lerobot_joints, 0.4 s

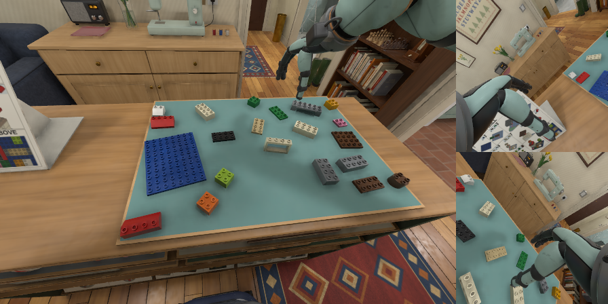R joints 118 81 -72 107 -120 90 -159, 589 -214 157, -1 0 -100, 99 14 -1, 74, tips 13 -4 104, 18 83 105, 3 83 105. L joints 132 84 -55 95 145 -135 94, 504 277 332, 0 0 -100, -100 0 0, 81, tips 13 10 103, 18 -89 104, 3 -90 105. Torso joints 105. Base. Head -9 32. Camera 252 -13 345, 62 -13 -77, -14 -99 5
{"right_j1.pos": 118.1, "right_j2.pos": 80.8, "right_j3.pos": -72.1, "right_j4.pos": 106.7, "right_j5.pos": -120.5, "right_j6.pos": 90.1, "right_j7.pos": -158.8, "right_grip.pos": 92, "right_thumb_x.pos": 12.7, "right_thumb_y.pos": -4.0, "right_thumb_z.pos": 104.3, "right_index_x.pos": 17.8, "right_index_y.pos": 82.8, "right_index_z.pos": 105.0, "right_middle_x.pos": 3.5, "right_middle_y.pos": 82.5, "right_middle_z.pos": 105.2, "left_j1.pos": 131.8, "left_j2.pos": 84.2, "left_j3.pos": -55.4, "left_j4.pos": 95.5, "left_j5.pos": 145.1, "left_j6.pos": -135.2, "left_j7.pos": 93.7, "left_grip.pos": 100, "left_thumb_x.pos": 12.7, "left_thumb_y.pos": 10.3, "left_thumb_z.pos": 103.3, "left_index_x.pos": 17.8, "left_index_y.pos": -89.0, "left_index_z.pos": 104.3, "left_middle_x.pos": 3.5, "left_middle_y.pos": -89.5, "left_middle_z.pos": 105.3, "t1.pos": 105.0, "forward.pos": 0.0, "left.pos": 0.0, "turn_left.pos": 0.0, "pan.pos": -8.5, "tilt.pos": 31.6}

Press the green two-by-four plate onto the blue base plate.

{"right_j1.pos": 109.3, "right_j2.pos": 79.1, "right_j3.pos": -72.6, "right_j4.pos": 96.6, "right_j5.pos": -117.2, "right_j6.pos": 78.1, "right_j7.pos": -167.2, "right_grip.pos": 92, "right_thumb_x.pos": 12.8, "right_thumb_y.pos": -4.1, "right_thumb_z.pos": 104.3, "right_index_x.pos": 17.7, "right_index_y.pos": 82.8, "right_index_z.pos": 105.0, "right_middle_x.pos": 3.4, "right_middle_y.pos": 82.7, "right_middle_z.pos": 105.2, "left_j1.pos": 131.8, "left_j2.pos": 84.2, "left_j3.pos": -55.4, "left_j4.pos": 95.5, "left_j5.pos": 145.2, "left_j6.pos": -135.2, "left_j7.pos": 93.7, "left_grip.pos": 100, "left_thumb_x.pos": 12.7, "left_thumb_y.pos": 10.3, "left_thumb_z.pos": 103.3, "left_index_x.pos": 17.8, "left_index_y.pos": -89.0, "left_index_z.pos": 104.3, "left_middle_x.pos": 3.5, "left_middle_y.pos": -89.5, "left_middle_z.pos": 105.3, "t1.pos": 105.0, "forward.pos": 0.0, "left.pos": -0.1, "turn_left.pos": 0.0, "pan.pos": -8.5, "tilt.pos": 31.6}
